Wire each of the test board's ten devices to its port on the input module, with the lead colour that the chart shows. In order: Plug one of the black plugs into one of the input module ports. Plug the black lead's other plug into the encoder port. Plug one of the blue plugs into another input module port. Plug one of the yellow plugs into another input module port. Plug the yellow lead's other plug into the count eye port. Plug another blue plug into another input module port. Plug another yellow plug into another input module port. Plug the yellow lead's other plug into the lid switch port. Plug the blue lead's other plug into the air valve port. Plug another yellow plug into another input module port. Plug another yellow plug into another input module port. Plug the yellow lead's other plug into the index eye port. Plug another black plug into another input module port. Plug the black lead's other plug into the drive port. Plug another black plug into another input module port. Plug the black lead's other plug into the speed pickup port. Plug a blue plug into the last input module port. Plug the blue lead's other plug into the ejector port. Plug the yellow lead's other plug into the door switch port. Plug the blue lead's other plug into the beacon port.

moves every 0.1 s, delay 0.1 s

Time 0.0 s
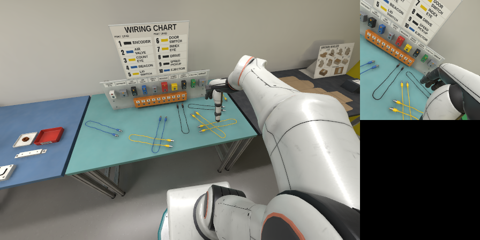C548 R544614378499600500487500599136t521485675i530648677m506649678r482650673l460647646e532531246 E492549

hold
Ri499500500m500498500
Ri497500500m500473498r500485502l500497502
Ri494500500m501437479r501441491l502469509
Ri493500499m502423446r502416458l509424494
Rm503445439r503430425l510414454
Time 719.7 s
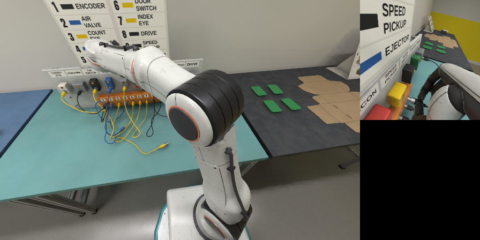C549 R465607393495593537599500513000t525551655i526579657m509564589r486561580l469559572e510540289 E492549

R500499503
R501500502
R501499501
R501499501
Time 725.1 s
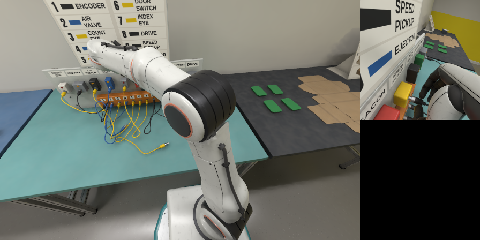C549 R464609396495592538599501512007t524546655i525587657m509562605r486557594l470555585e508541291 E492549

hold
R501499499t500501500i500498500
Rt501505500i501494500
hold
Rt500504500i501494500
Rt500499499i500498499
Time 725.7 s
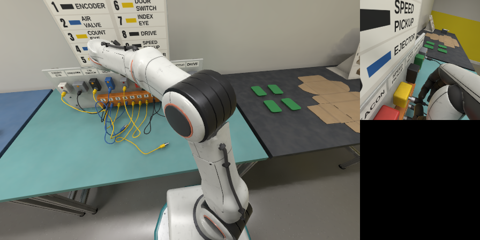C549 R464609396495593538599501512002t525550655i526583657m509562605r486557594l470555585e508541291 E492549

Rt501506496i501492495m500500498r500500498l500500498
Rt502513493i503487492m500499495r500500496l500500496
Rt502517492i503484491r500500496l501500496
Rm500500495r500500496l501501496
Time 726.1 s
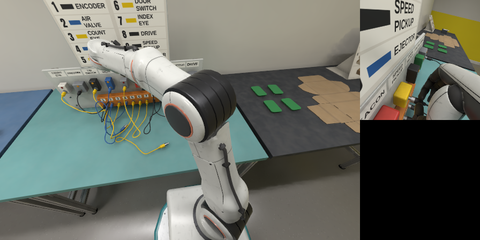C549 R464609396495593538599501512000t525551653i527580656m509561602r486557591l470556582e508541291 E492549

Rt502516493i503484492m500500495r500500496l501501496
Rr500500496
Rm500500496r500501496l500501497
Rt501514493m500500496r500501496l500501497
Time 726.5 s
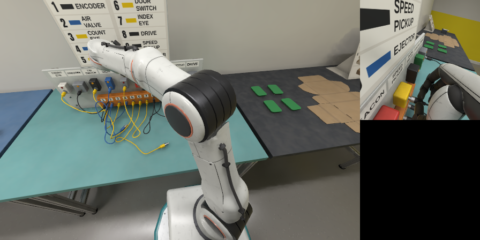C549 R464609396495593538599501512000t525552654i529580656m509561597r486557586l471557578e508541291 E492549

Rt502515493m500500496r499501496l500501497
Rm500501496r499501496l500501497
Rt502515492
R500499500500500500500m500502498r500502498l500501498
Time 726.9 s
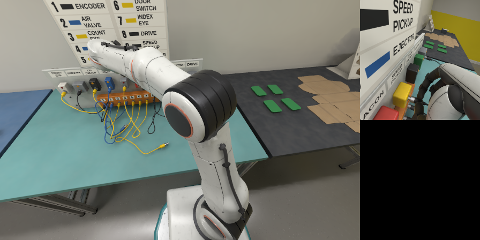C549 R464609396495592538599501512000t525552654i530580656m509562592r486558582l470558574e508541291 E492549

hold
R500499501
R500498502m500501499r499502499
R500498503
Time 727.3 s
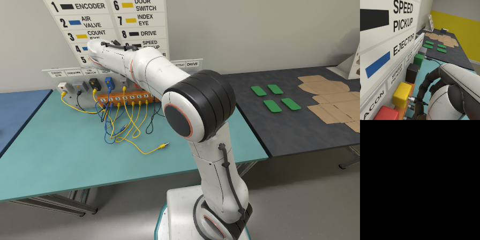C549 R464609396495593538599501511000t525552654i530580656m509564590r486560580l469559572e507542291 E492549

R500498504
R499498504
R499498505
R499498505
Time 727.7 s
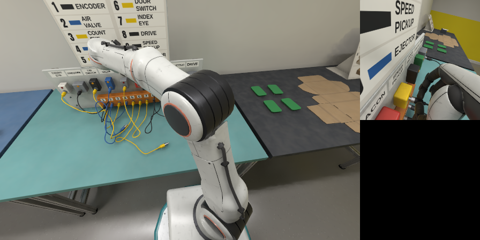C549 R464608397495593537599501511000t524552654i530580656m509564589r485561579l469559572e507542292 E492549

R499499506
R499499506
R499498506t505515493
R500499506
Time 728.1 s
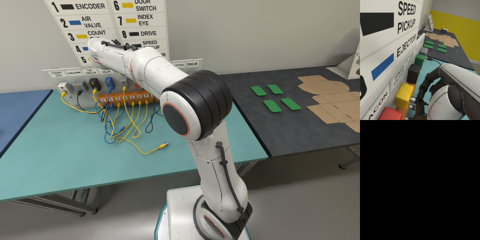C549 R464608398495593538599501511000t524553653i529580657m509564589r485561579l469559572e507542293 E492549

R500499506
R499499506
R500498507
Rt503515493
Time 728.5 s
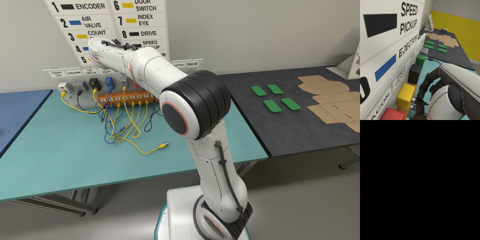C549 R463608399495593538599501511000t524553653i529580657m509564589r485561579l469559572e506543294 E492549

R500499506
hold
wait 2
R501500503
R501499501
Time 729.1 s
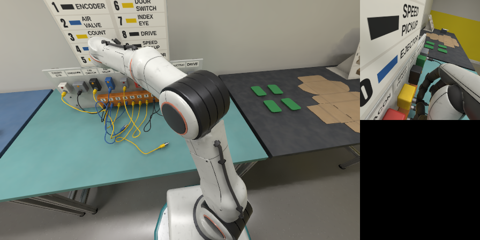C549 R463608399495592538599501511000t522553653i529580657m509564589r485561579l469559572e506543294 E492549

R502499499
R502499498
R502499497
R502499497
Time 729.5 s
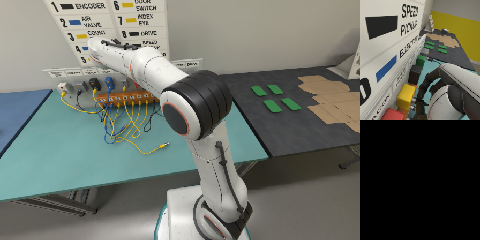C549 R464608399495592538599501512000t523552654i530580657m509564589r485561579l469559572e507542292 E492549

hold
hold
hold
hold
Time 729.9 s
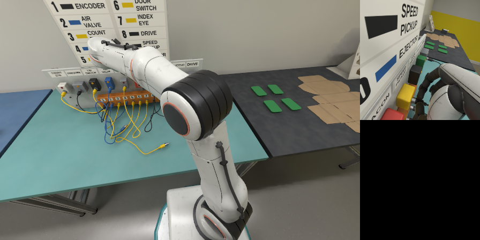C549 R464608398495593538599500512000t523552654i530580657m509564589r485561579l469559572e507542292 E492549

hold
hold
hold
R501499499
hold
hold
hold
R501499499
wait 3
Rt503511495i499487493
Rt501503498i499496498
Rt500499500i500501500
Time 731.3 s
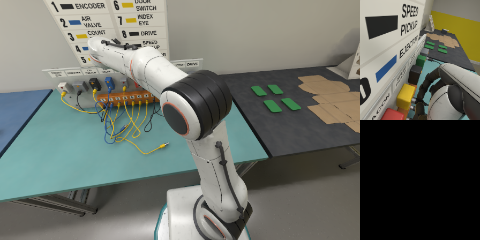C549 R464608399495593538599501512000t523552654i528580657m509564589r485561579l469559572e507542293 E492549

Rt500499500
Rt500498500i501502500
Rt500498500i501503500
Rt501493501i500508500m500499503r500499502l500499502
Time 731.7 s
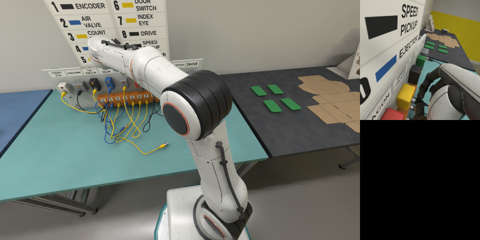C549 R464608399495593537599501512002t523550654i529582657m509564589r485561579l469559572e507542293 E492549

Rt501491501i497509500m500498509r500498506l500498505
Rt501495500m500497511r500498505
Ri497502500m500498510r500498509l501498507
Ri498500500m500500507l501500505
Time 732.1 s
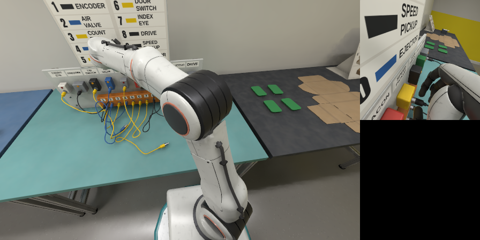C549 R464608399495593538599501512013t524542655i527591657m509561599r486559585l469557577e507542293 E492549

Rm500501505r500499507l500500504
Rr500500503l501500502
Rr500500503l500500502
Rl501500502
Rl500499502
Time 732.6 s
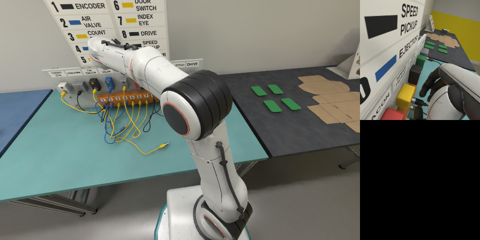C549 R464608399495593538599501512013t524543654i525591657m509562605r486557594l469556584e507542292 E492549

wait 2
R502489494l501500500
R506480489
R518478484500500502500i499499499
R531483483500499503500
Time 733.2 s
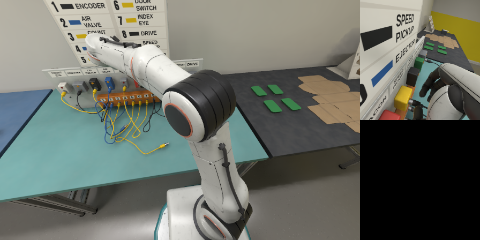C549 R465603395495592538599501512013t524543654i525591657m509562605r486557594l470556584e511540288 E492549

R541487485500499504500
R545490488499500504500
R548492491499500503500
R548493492499499503500
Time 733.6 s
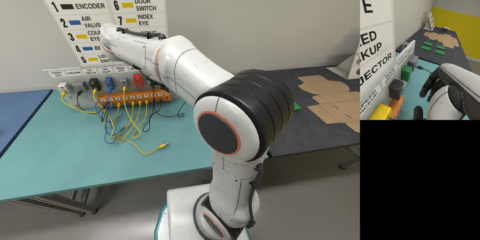C549 R480598390489592538599507513012t524543654i525590656m509562605r486557594l470556584e522535279 E492549

R549494494499498504500
R549495497499497504500
R549497501498495504500
R549499505498493504500
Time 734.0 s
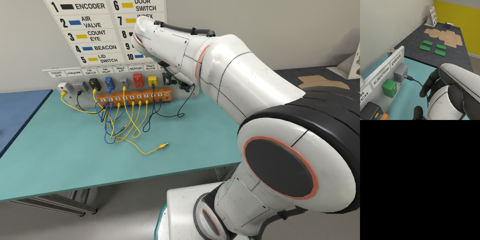C549 R501596388481591536598513517012t524543654i525590656m509562605r486557594l470556584e533533266 E492549

R548501506499492504500
R547501506499492504500
R548500507499493503500
R549500508499492503500
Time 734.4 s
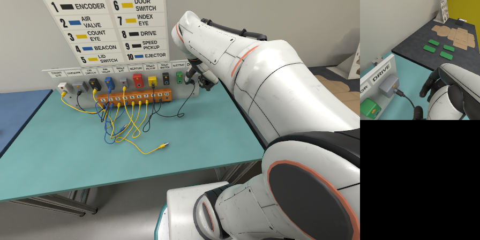C549 R523597391468590529593523530012t524543654i525590656m509562605r486557594l470556584e536533257 E492549

R546502509499491503500
R543504511500489503500
R533507513500487501500
R524509514501486499500
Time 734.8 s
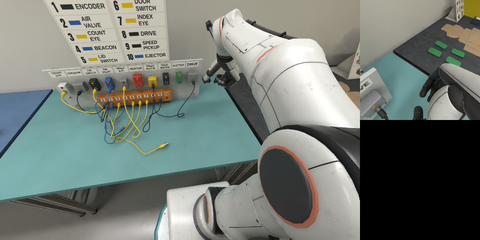C549 R542598395459589522585528545012t524543654i525590656m509562605r486557594l470556584e534533260 E492549

R518511513501486499500
R516511512501486499500
R515511513502486499500
R515511513502485499500
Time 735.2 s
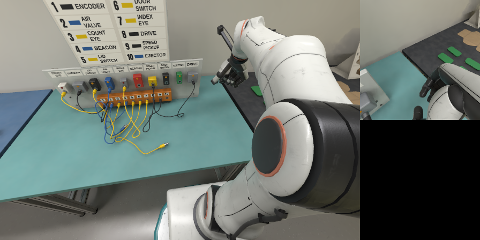C549 R550603400456589512573528563012t524543654i525590656m509562605r486557594l470556584e535533268 E492549

R515511514502485499500
R515510514501486499500
R516510514501485499500
R515509514502485500500
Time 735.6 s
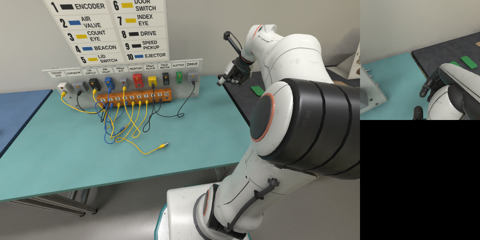C549 R556607406455589503557526578012t524543654i525590656m509562605r486557594l470556584e539534278 E492549

R511510515502486501500
R506512519503486501500
R500514527505486501500
R495514532506487502500
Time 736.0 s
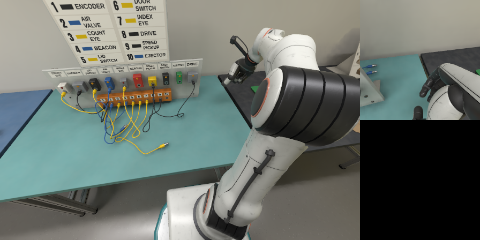C549 R560612414455589495537523590012t524543654i525590656m509562605r486557594l470556584e544538290 E492549

R493514534507487503500
R493514533507487504500
R493515533507487504500
R492515534507487504500
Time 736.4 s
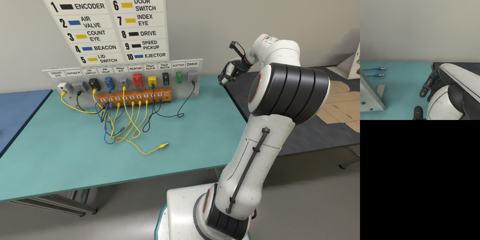C549 R558619429453588493516517597012t524543654i525590656m509562605r486557594l470556584e551545306 E492549

R489514535507488504500
R484513535507488505500
R475512531506490507500
R467510528505491509500
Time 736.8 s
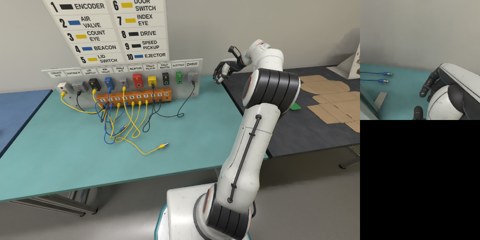C549 R553624442450586491498509600012t524543654i525590656m509562605r486557594l470556584e554554318 E492549

R463509526504492509500
R461510526503493509500
R459511522503493509500
R457511516503491509500
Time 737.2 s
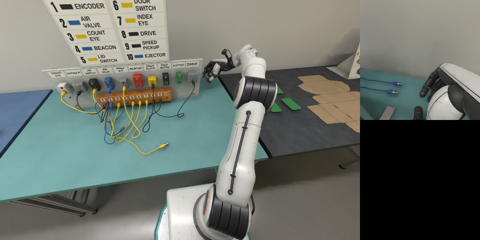C549 R536629455441579487482503598012t524543654i525590656m509562605r486557594l470556584e554570334 E492549

R455508510502490508500
R454507505501490506500
R462505502501492504500
R474503501501495503500
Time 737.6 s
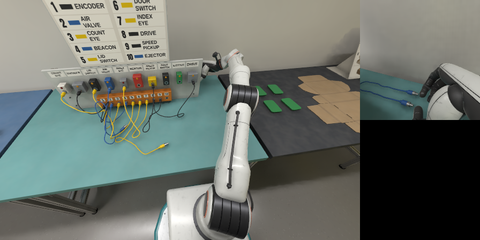C549 R517629459436574479467498594012t524543654i525590656m509562605r486557594l470556584e551577342 E492549

R488501500501498502500
R496500499
hold
hold
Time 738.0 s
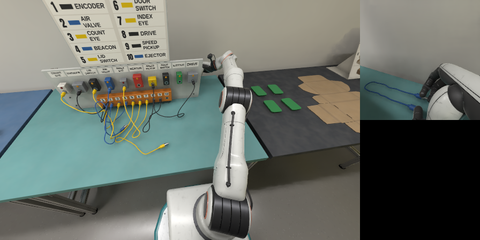C549 R513630460435573477464497593012t524543654i525590656m509562605r486557594l470556584e550578343 E492549

hold
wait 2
R499499499
hold
hold
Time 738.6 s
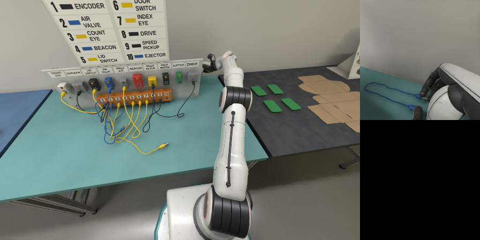C549 R512630460435573478464497593012t524543654i525590656m509562605r486557594l470556584e550578343 E492549

hold
R499500499
R497501499500499500500
R496502498
R495503497500499501500
R495501497500499501500
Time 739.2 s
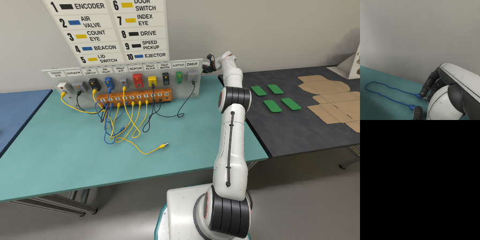C549 R511631459435573477463497593012t524543654i525590656m509562605r486557594l470556584e549579343 E492549

R495502498
R495502498500499500500
R495502498
R496502498500499501500
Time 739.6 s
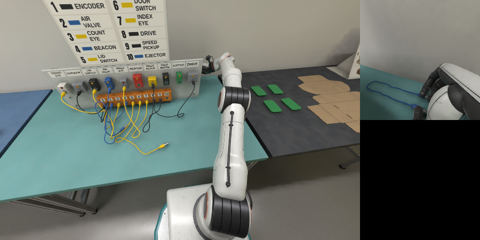C549 R509632459435572476462497592012t524543654i525590656m509562605r486557594l470556584e549579343 E492549

R496502498500498501500
R496502498
R496502497500499500500
R496503497
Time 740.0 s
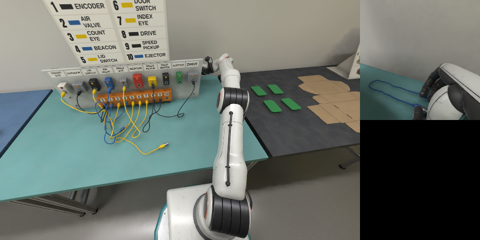C549 R507633458435572474460497592012t524543654i525590656m509562605r486557594l470556584e548580344 E492549

R497504498
R497504499
R498504499
R498503498500499500500
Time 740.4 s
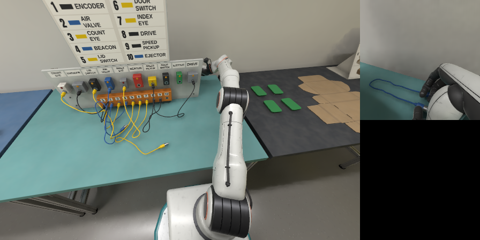C549 R506635458435572474460497591012t524543654i525590656m509562605r486557594l470556584e548580344 E492549

R499502498
R499501499500500500500
hold
hold
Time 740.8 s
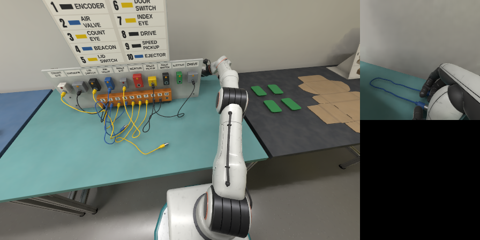C549 R505637458435571473459497591012t524543654i525590656m509562605r486557594l470556584e547580344 E492549

hold
hold
R500500499
R501500499
R501501499
R501501499
R501502499l500500501
R500499499
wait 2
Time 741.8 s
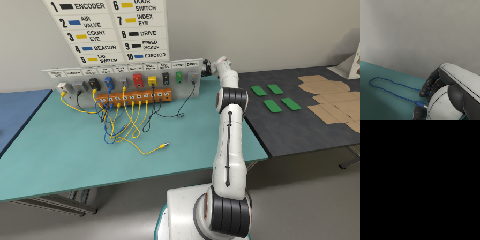C549 R505637458436572474459497591012t524543654i525590656m509562605r486557594l470555585e548580344 E492549

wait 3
R502499499500500500500
R503499499501499499500
R504499499501499498500
R504499499501499497500
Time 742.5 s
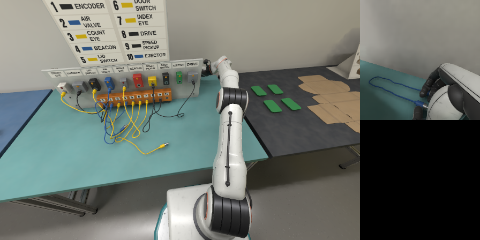C549 R507637458437573474458497591012t524543654i525590656m509562605r486557594l470556585e548580344 E492549

R504498499501499497500
R503498500502499497500
R502499500501499497500
R501499499501499498500
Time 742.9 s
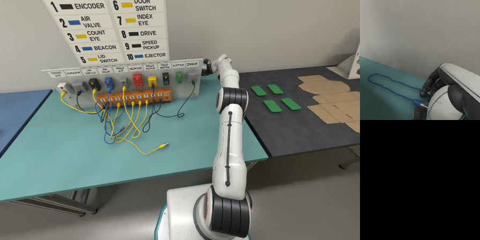C549 R508637458441576474457497590012t524543654i525590656m509562605r486557594l470556585e548581344 E492549

hold
hold
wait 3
R499500499
R499500500
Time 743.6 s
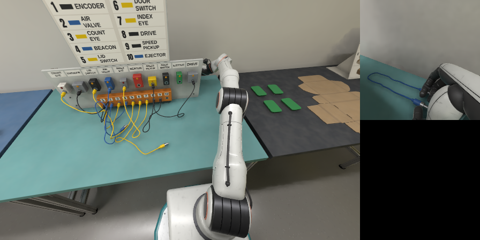C549 R508637458441577475457497590012t524543654i525590656m509562605r486557594l470556585e548580344 E492549

R499500500
R500500500
R500500499
R500501498
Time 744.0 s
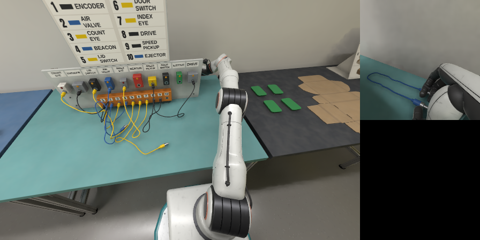C549 R508638458441577474456497590012t524543654i525590656m509562605r486557594l470556585e548581345 E492549

R500502498
R500499499i500500501
hold
hold
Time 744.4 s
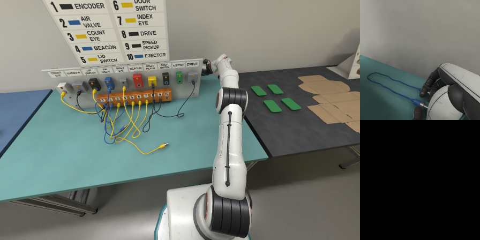C549 R508638458441577475457496590012t524543654i525590657m509562605r486557594l470556585e548581344 E492549

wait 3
Rt500502501i500497500
Rt500505501i500495500
Rt500505500i500494500
Ri501494500
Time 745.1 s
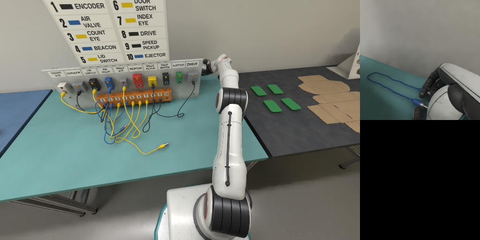C549 R508638458441577475457497590007t524546655i525587657m509562605r486557594l470556585e548581344 E492549

Rt500503500i501494500
Rt500502500i501494500
Rt500503500i500494500
Rt500504500i500494500
